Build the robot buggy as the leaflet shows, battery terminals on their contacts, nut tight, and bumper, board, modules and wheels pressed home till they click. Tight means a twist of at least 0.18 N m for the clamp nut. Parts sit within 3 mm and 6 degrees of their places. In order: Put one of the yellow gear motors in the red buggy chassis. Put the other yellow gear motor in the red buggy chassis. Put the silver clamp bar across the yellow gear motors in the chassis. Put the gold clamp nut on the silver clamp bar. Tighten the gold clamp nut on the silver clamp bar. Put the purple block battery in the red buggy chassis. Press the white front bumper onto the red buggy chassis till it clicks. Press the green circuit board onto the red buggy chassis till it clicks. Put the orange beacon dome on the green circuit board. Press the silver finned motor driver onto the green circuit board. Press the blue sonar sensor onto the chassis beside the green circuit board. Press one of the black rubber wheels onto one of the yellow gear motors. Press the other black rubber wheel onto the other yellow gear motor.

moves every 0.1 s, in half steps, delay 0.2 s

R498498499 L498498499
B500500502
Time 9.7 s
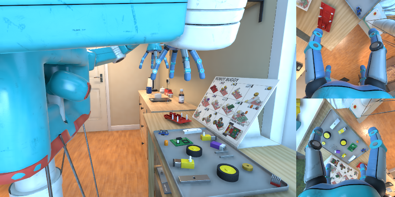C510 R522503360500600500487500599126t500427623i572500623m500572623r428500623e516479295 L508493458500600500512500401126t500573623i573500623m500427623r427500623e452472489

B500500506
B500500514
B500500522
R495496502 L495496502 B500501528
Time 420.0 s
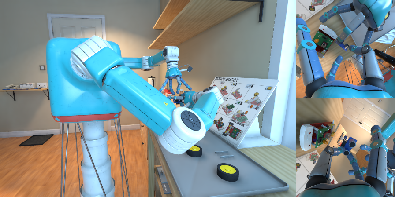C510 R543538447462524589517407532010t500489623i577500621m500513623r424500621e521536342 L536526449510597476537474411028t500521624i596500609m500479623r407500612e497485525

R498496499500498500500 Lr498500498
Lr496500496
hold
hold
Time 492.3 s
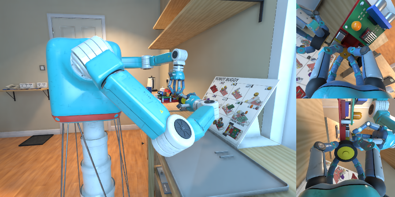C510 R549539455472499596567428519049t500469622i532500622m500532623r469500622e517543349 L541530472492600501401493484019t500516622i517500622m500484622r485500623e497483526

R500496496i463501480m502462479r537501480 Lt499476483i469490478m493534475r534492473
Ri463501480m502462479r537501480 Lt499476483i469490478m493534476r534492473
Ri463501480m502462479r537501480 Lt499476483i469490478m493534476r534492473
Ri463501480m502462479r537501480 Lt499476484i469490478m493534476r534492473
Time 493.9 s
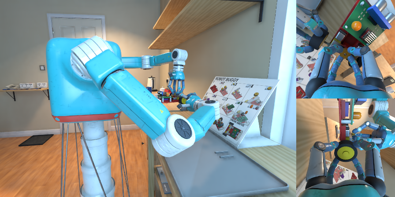C510 R550539455472499596567429519049t500469622i532500622m500532623r469500622e517543349 L541530472493600501401493484019t500516622i517500622m500484622r485500623e497483526

Ri463501480m503462479r537501480 Lt499476483i469490478m492534476r534492473
Ri463501480m503462479r537501480 Lt499476483i469490478m492534476r534492473
Ri463501480m503462479r537501479 Lt499476483i469490478m492534476r534492473
Ri463501480m503462479r537501479 Lt499476483i469490478m492534475r534492473
Ri463501480m503462479r537501479 Lt499476483i469490478m492534475r534492473
Ri463501480m503462479r537501480 Lt499476483i469490478m492534476r534492473
Ri463501480m503462479r537501480 Lt499476483i469490478m492534476r534492473
Ri463501480m503462479r537501479 Lt499476483i469490478m492534476r534492473
Ri463501480m503462479r537501479 Lt499476483i469490478m492534475r534492473
Ri463501480m503462479r537501479 Lt499476483i469490478m492534475r534492473
Ri463501480m503462479r537501480 Lt499476483i469490478m492534476r534492473
R497498501i463501480m503462479r537501479 Lt499476483i469490478m492534476r534492473
R496496503i463501480m503462479r537501479 Lt499476483i469490478m492534476r534492473
Ri463501480m503462479r537501479 Lt499476483i469490478m492534475r534492473
R495496502i463501480m503462479r537501480 Lt499476483i469490478m492534475r534492473
R495498502i463501480m503462479r537501480 Lt499476483i469490478m492534476r534492473
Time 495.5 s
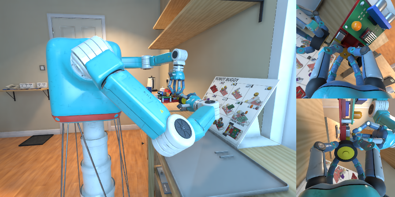C510 R550539455472499596567429519049t500469622i532500622m500532623r469500622e517543349 L541530472493600501401493484019t500516622i517500622m500484622r485500623e497483526

R496496503i463501480m503462479r537501480 Lt499476483i469490478m492534476r534492473
R496496503i463501480m503462479r537501480 Lt499476483i469490478m492534475r534492473
R496496503i463501480m503462479r537501480 Lt499476483i469490478m492534475r534492473
R496496505i463501480m503462479r537501480 Lt499476483i469490478m492534476r534492473
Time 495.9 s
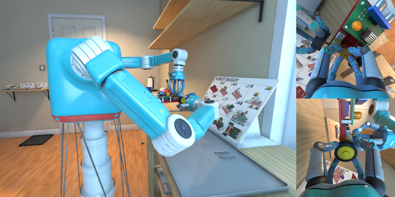C510 R549539456472499596567428519049t500469622i532500622m500532623r469500622e517543350 L541530472493600501401493485019t500516622i517500622m500484622r485500623e497483526

Ri463501480m503462479r537501480 Lt499476483i469490478m492534476r534492473
Ri463501480m503462479r537501480 Lt499476483i469490478m492534475r534492473
Ri463501480m503462479r537501480 Lt499476483i469490478m492534475r534492473
Ri463501480m503462479r537501480 Lt499476483i469490478m492534476r534492473
Ri463501480m503462479r537501480 Lt499476483i469490478m492533476r534492473
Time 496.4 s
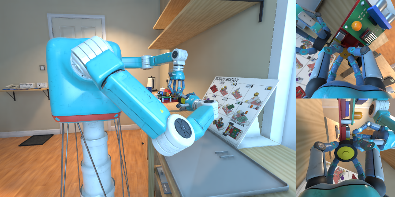C510 R549539456472499596567429519049t500469622i532500622m500532623r469500622e517543350 L541530472493600501401493485019t500516622i517500622m500484622r485500623e497483526

Ri462501480m503462479r537501480 Lt499476483i469490478m492534476r534492473
Ri462501480m503462479r537501480 Lt499476483i469490478m492534475r534492473
Ri462501480m503462479r536501480 Lt499476483i469490478m492534475r534492473
Ri463501480m503462479r537501480 Lt499476483i469490478m492534476r534492473
Ri463501480m503462479r537501480 Lt499476483i469490478m492533476r534492473
R497498501i463501480m503462479r537501480 Lt499476483i469490478m492534476r534492473
R496498503i462501480m503462479r536501480 Lt499476483i469490478m492534475r534492473
R497496505i462501480m503462479r536501480 Lt499476483i469490478m492534475r534492473
R497496505i462501480m503462479r536501480 Lt499476483i469490478m492534476r534492473
R495496506i462501480m503462479r536501480 Lt499476483i469490478m492533476r534492473
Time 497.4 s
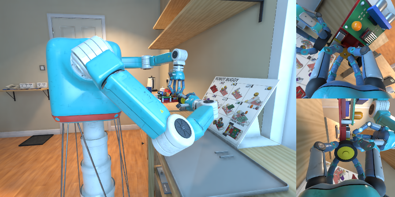C510 R549539457472499596567428519049t500469622i532500622m500532623r469500622e517543351 L541530472493600501401493485019t500516622i517500622m500484622r485500623e497483526

R495494506i462501480m503462479r536501480 Lt499476483i469490478m492533476r534492473
R494494508i462501480m503462479r536501480 Lt499476483i469490478m492534475r533492474
R494494508i463501480m503462479r537501480 Lt499476483i469490478m492534475r533492474
Rt500526488i463501480m503462479r537501480 Lt499476483i470490478m492534476r533492475
